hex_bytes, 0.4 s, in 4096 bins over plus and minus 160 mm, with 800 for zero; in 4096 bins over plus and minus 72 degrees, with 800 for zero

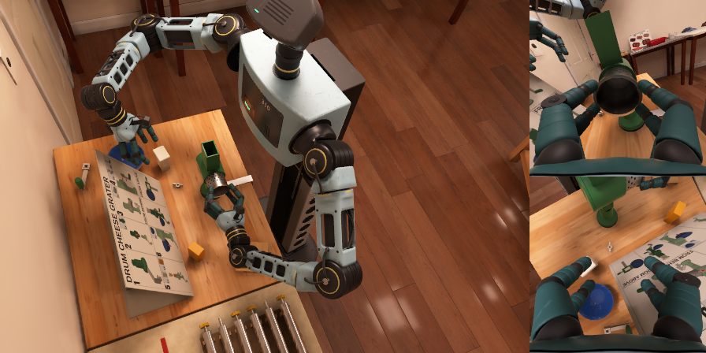R -265 1075 727, 41 90 -11, -14 -5 -99, 69, tips 19 -42 131, 19 43 131, -19 42 131, -19 -42 131. L -39 1161 642, -37 0 93, 89 30 35, 50, tips 20 33 130, 19 -33 131, -19 -33 131, -19 33 131. Base. Camera 1301, 7 85 52, 100 -8 0

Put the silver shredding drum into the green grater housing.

3525C67B68126FE4036278008008008008008008008008008008008008097F99327FE7FF69FAE180080080080D8037FB80D8067FB80D7FD7FB800800800
